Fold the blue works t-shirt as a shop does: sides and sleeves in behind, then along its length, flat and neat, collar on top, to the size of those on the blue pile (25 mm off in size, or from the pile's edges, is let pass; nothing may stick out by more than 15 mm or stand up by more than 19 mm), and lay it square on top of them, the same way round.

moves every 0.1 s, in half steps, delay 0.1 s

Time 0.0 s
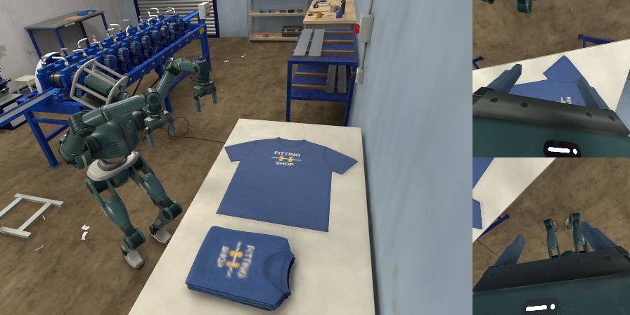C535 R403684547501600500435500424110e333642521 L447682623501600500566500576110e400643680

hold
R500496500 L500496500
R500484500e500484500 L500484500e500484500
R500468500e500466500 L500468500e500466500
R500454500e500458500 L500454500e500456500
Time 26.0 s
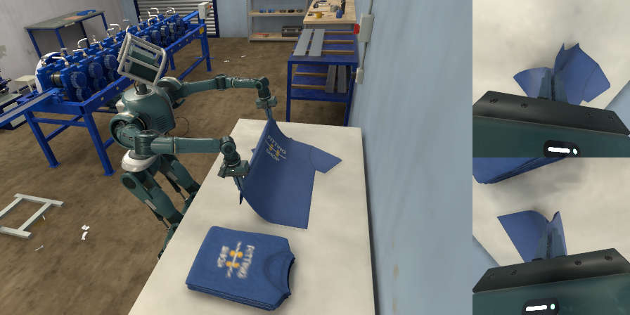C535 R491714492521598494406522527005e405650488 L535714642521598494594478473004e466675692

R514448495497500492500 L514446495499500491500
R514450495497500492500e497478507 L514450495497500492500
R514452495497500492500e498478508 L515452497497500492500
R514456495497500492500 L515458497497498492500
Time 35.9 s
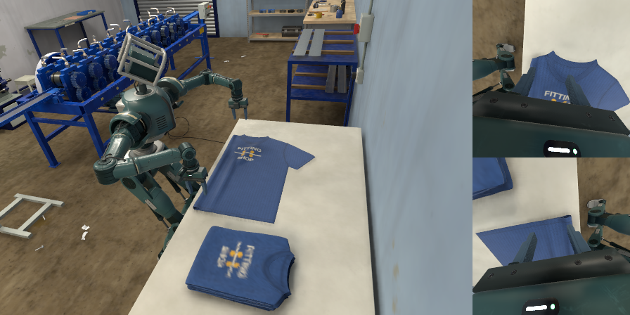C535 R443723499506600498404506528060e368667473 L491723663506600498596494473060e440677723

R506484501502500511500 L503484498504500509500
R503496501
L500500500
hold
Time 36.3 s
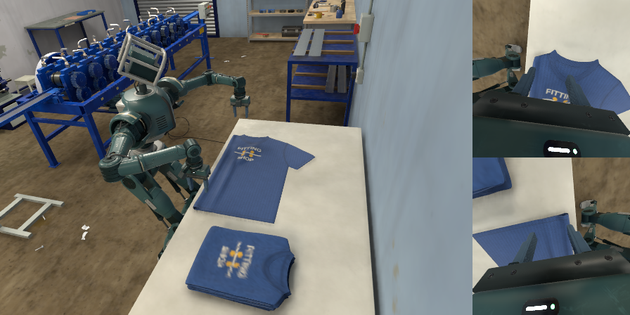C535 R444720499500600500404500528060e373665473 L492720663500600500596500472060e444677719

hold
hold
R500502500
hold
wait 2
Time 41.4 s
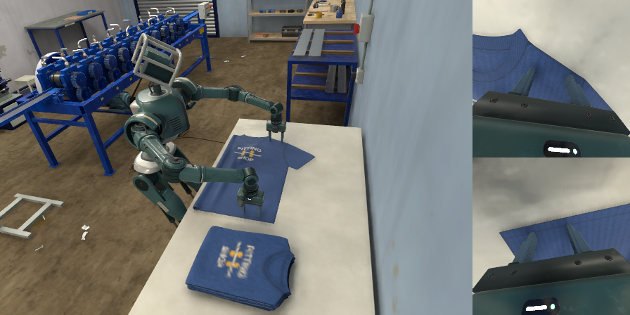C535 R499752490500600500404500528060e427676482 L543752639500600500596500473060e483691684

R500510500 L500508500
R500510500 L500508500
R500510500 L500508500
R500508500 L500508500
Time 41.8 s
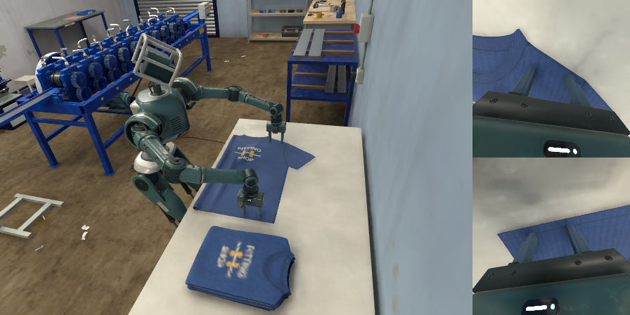C535 R499754490500600500404500528060e427677482 L543754639500600500596500473060e483691684

hold
R500504500
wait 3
R500504500500500500493 L500508500501500502492
hold
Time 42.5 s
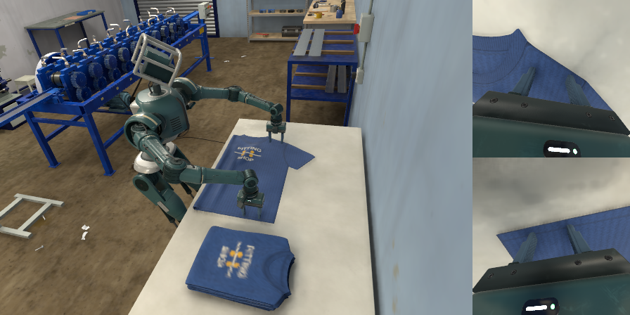C535 R499755490500600500404500528060e428678482 L543754639501600500596499473060e483691684

hold
hold
R500504500500500500496 L498508501500500500497
hold
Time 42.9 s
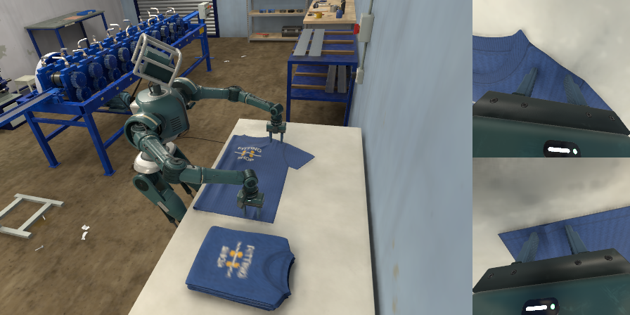C535 R499755490501600500404501528049e427678482 L543754638501600500596499473050e483691683

hold
hold
R500504500501500502494 L498506501501500502493
hold
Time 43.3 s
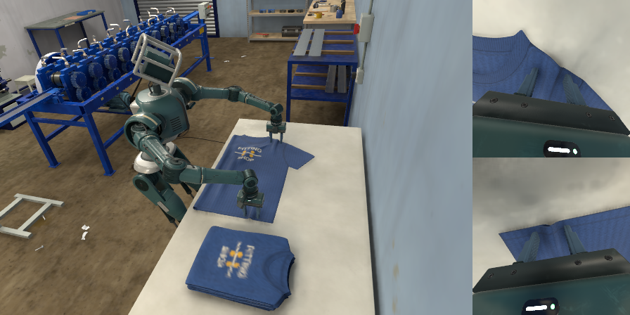C535 R499755490501600500404501528045e427678482 L543754638501600500596499473045e483692684

hold
hold
R500504500498500501495 L500508500501500502496
hold
R500504500500500500500 L499506503
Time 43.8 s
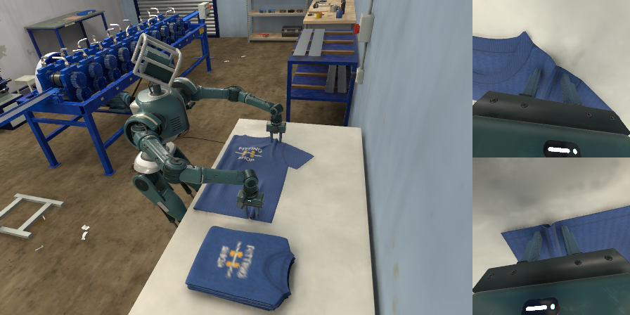C535 R499755490500600500404500528039e428678482 L543754638500600500596500473039e483691683

hold
R500502500500500500495 L498506501500500500494
hold
hold
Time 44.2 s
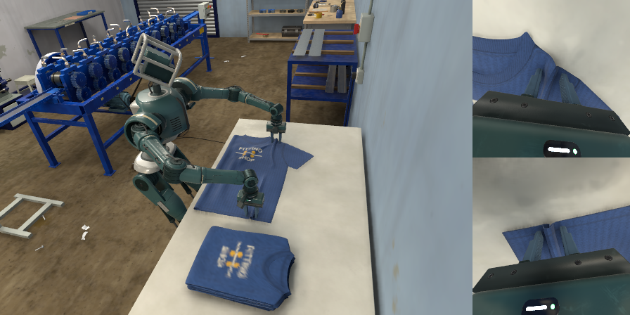C535 R499755490500600500404500528034e428678482 L543754638500600500596500472033e483691683

hold
R500504500501500502495 L499506503501500502496
hold
R500502500500500500500
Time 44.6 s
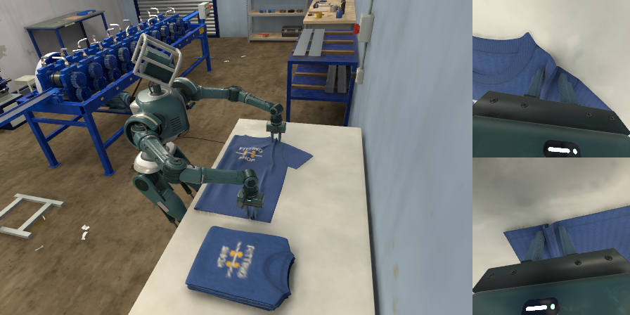C535 R499755490500600500404500528029e428678482 L542754638500600500596500472029e483691683

hold
R500504500500500500494 L500506500500500500493
hold
R500502500
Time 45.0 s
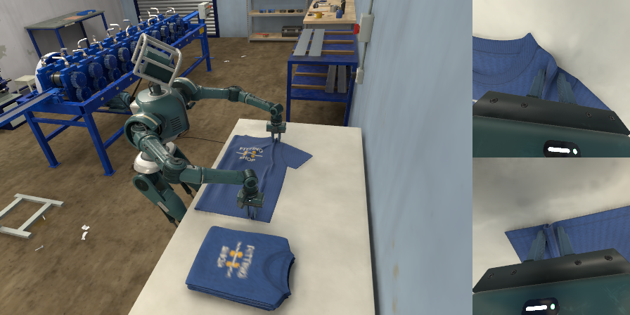C535 R499755490500600500404500528023e427678482 L543754638500600500596500472023e483692683

hold
R500502500500500500495 L499506503501500502495
hold
hold
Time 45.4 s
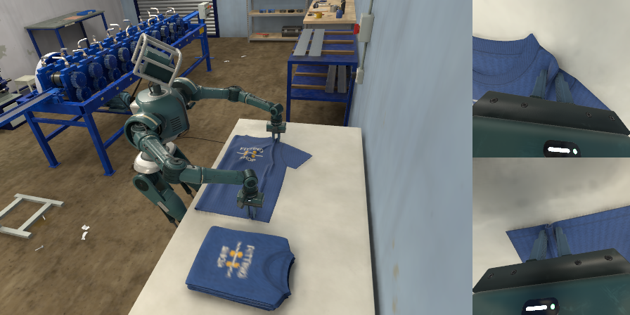C535 R499755490500600500404500528019e427678482 L542754638500600500596500472018e483692683

hold
R502502499500500500495 L501506502500500500495
hold
hold
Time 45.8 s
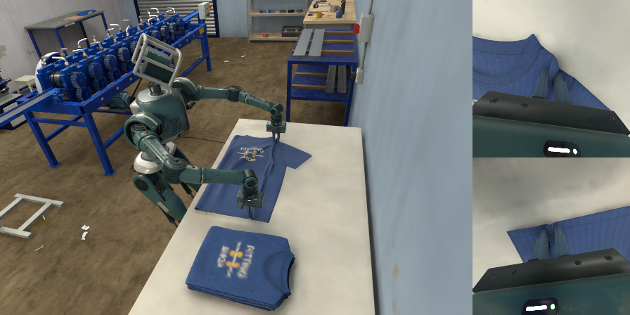C535 R499755490500600500404500528014e427678482 L543754638500600499596500472014e483692683

hold
R500502500500500500495 L499506503500500500495
hold
hold
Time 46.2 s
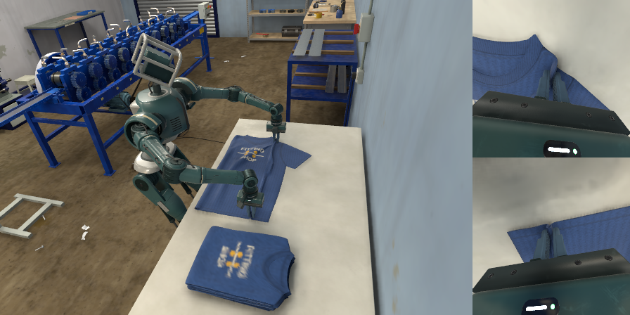C535 R499755490501600500404500528009e427678482 L543754638500600499596499472008e483692684

hold
R502502499500500500497 L498506501503500501497
hold
R501502502500500500503
hold
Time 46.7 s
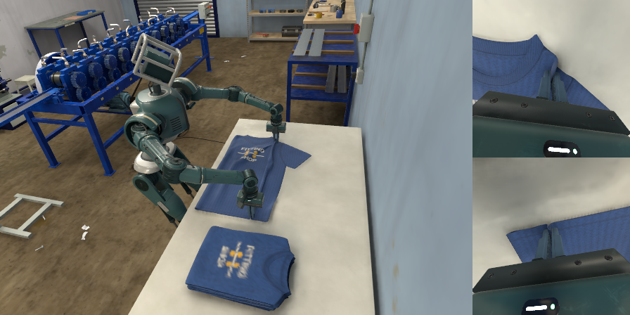C535 R499755490501600500404500528005e427678482 L542754638500600500596500472005e483692683

R500502500500500500495
L501506502500500500490
hold
hold
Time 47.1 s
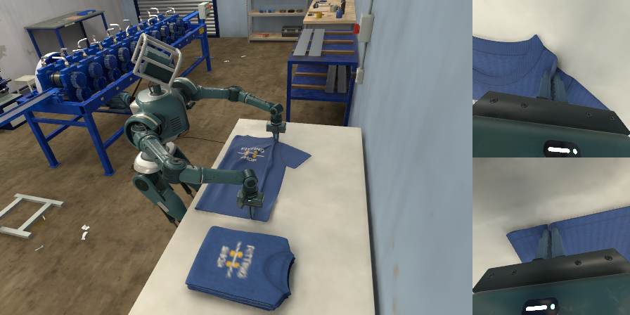C535 R499754490501600500404501528004e427678482 L542754638500600500596500472004e483692683

hold
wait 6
R494488499499500503500 L493494505501500502500
R487476499 L488482508
R482470502501500502500 L486474507
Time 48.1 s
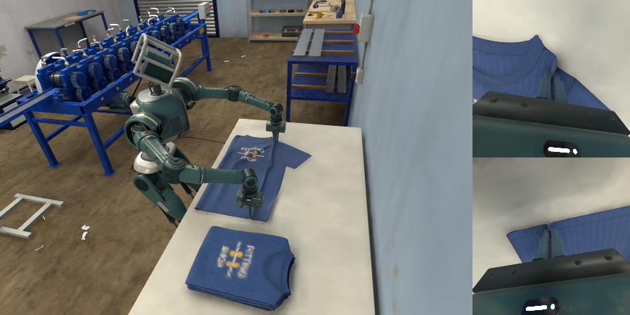C535 R498753490500600500404500528004e427677481 L542753639500600500596500472004e483691684

R480470506501500502500 L483472507499500503500
R478470507 L478472507
R477470506502500503500 L477470509502500503500
R473468506 L474466508502500503500
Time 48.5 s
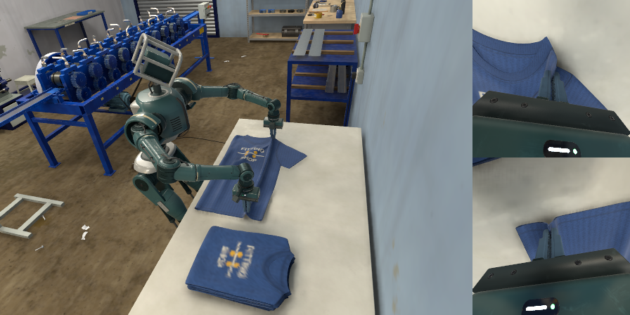C535 R494746492499600500404499528004e423674478 L537747641498600500596502472004e481689688

R471464507501500504500 L473464506
R470464509 L471462510499500503500
R468462510501500504500 L469462511501500504500
R465462509 L465462509501500504500
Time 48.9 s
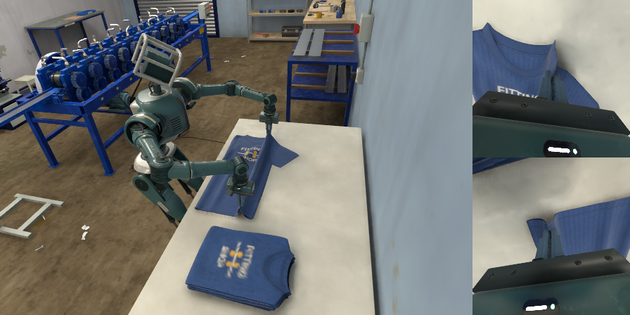C535 R487738493496600501404496528004e418670476 L531739643497600501596503472004e479686693

R463460510501500504500 L463460510501500504500
R462458511 L462458511501500504500
R460456513502500503500 L460456513501500504500
R457458512503500505500 L459456514502500503500
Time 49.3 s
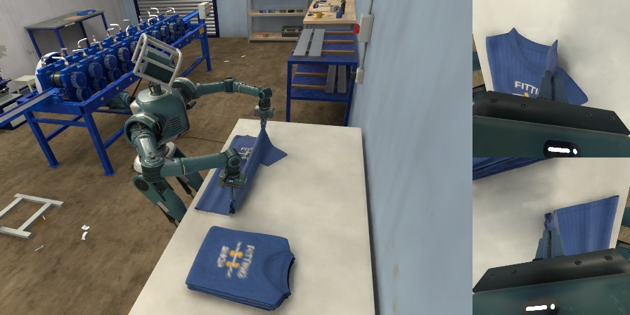C535 R479729496494600502404494528004e411667473 L523730645494600501596506472004e477684699

R457458512501500504500e470480491 L457458512502500503500
R456456513501500504500 L457456512502500506500e486480522
R455456512501500504500 L457456515e484478523
R456458513501500504500 L456456513501500504500
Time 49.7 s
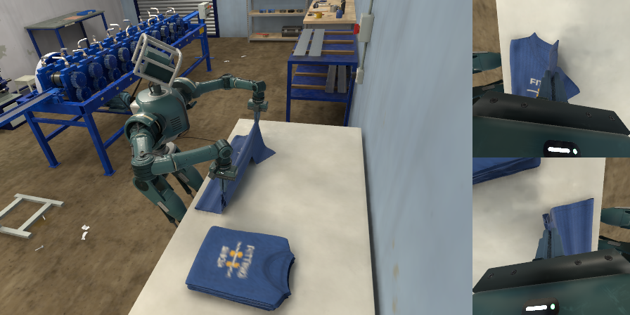C535 R469720499492600503404491528004e404663471 L513720648491600502596509472004e473680704

R456458513501500504500 L456458513501500504500
R456458513502500506500 L459458514501500504500
R457458512 L457458512501500504500e485474517
R457460512501500504500 L459460511502500503500e485472517
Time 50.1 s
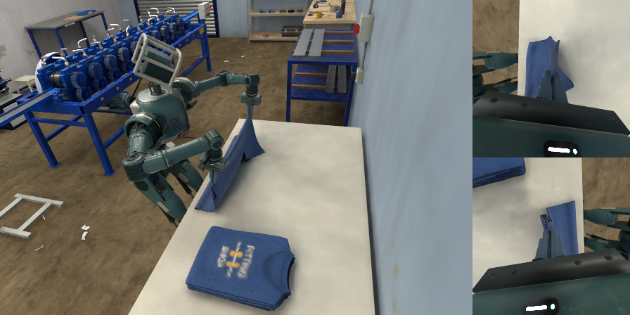C535 R460710501489599503405488528004e398662469 L503711651489599503595511472004e470676708

R459462511 L460460513502500503500e488476515
R463464510502500503500 L463462513501500504500e487480513
R463464510502498503500 L465464512501500504500
R466466511501498504500e488496501 L468468510e488482511
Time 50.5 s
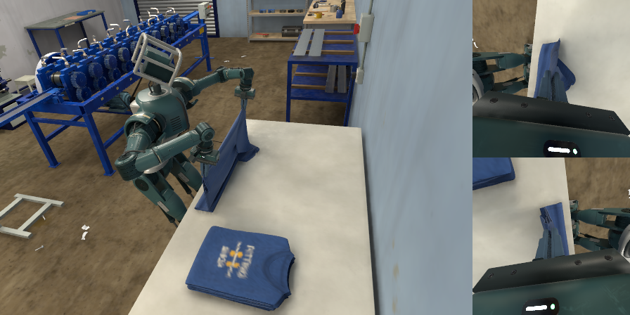C535 R451702504487599504405486528004e392660468 L495702653487599504595514472004e466671712

R470470509501500504500 L470468509502500503500e490486510
R471472507 L471468507e492486506
R473474506499500503500 L474472508501500504500e490482507
R477476506 L478476507e487478509
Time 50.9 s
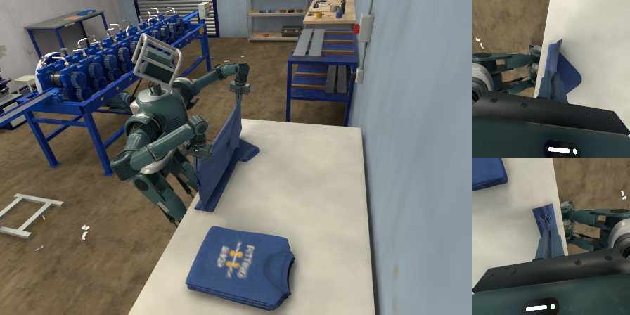C535 R444695506485599505405484527004e389659468 L488695655485599505595516472004e464667714

R482480505501500502500 L483480507e487480509
R488488503501500502500 L489488502e493490505
L496496501e498496501
Le500498500
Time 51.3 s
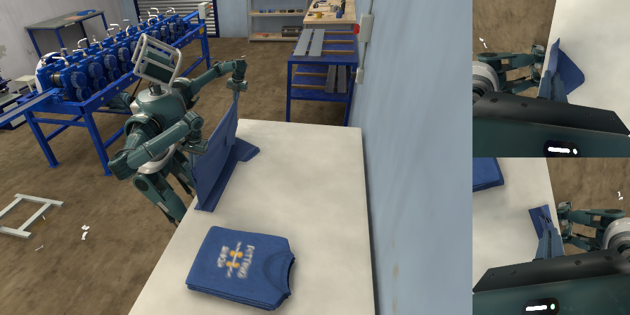C535 R441691507484599505405483527004e387659468 L484692656484599504595517473004e461664716

hold
hold
hold
hold
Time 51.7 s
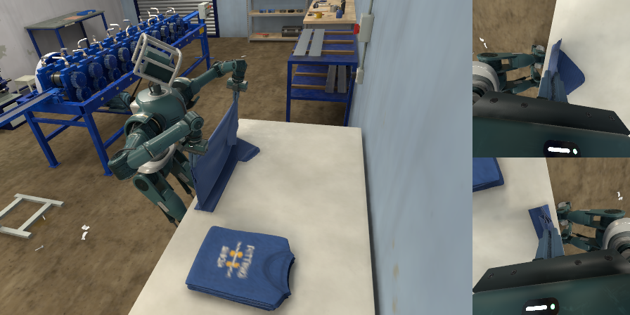C535 R441692507484599505405483527004e387658468 L484692656483599504595517473004e461663716

hold
hold
hold
hold
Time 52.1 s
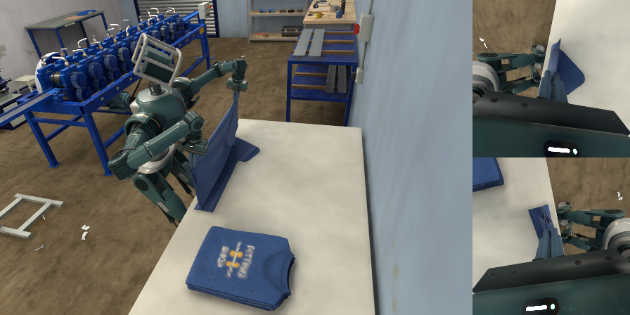C535 R441692507484599505405483527004e387658468 L485692656484599504595517473004e461663716

hold
hold
hold
hold
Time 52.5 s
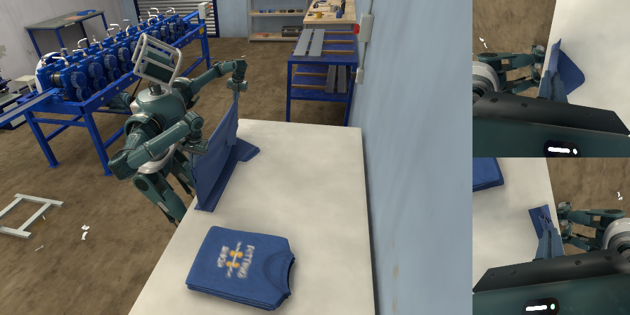C535 R441692507484599505405483527004e387658468 L485692656484599504595517473004e461663716

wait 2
R508486497498500494500 L506486498498500494500
R515472494495500486500 L515472497495500486500
R518464495495500482500 L520464494495500482500
R523462494494500480500 L522462493495500479500
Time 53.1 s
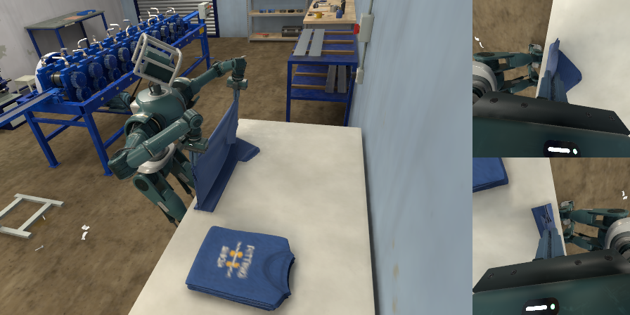C535 R442689506489599503405488527004e387658468 L486689656489599503595512472004e461663716

R526458492493500478500 L526458492494500477500
R528454491491500477500 L529454493494500477500
R532452490493500476500 L530452491493500476500
R534452489494500477500 L535450491493500476500
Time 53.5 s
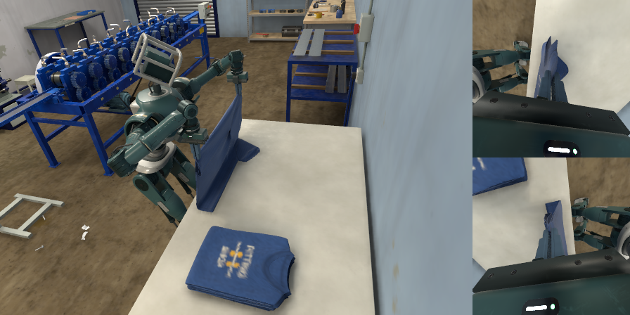C535 R448679505505600498404505528004e387655469 L492680654505600499596495472004e462660715

R537450490494500477500 L538450489493500478500
R540448487493500476500 L540450487493500478500e502474492
R543448488493500478500 L543448488494500477500e499466491
R544446487493500478500 L545446488494500477500
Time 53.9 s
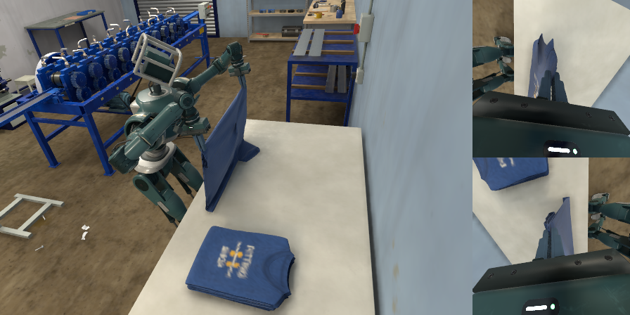C535 R456668502523597494407523527004e389652470 L500669651522597493594477473004e463656713

R548446485493500478500e513476508 L549448486494500477500
R550448485493500478500e513478508 L550448485493500478500
R550448485494502480500e518480509 L550446485494500480500
R552448484495500479500e520480511 L550448485494500480500
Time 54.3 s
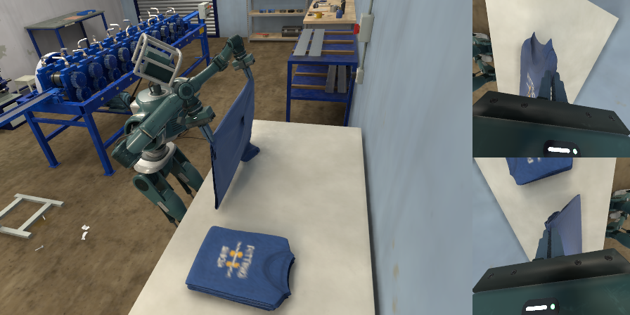C535 R466656499537592489411539525004e393647472 L510657649537592489589461474004e465651709

R552448484494500480500 L552450484495500479500
R552450484495500482500 L553450486495500482500
R552452484496500483500 L553452486496500483500
R554454483494500485500 L552454484496500483500
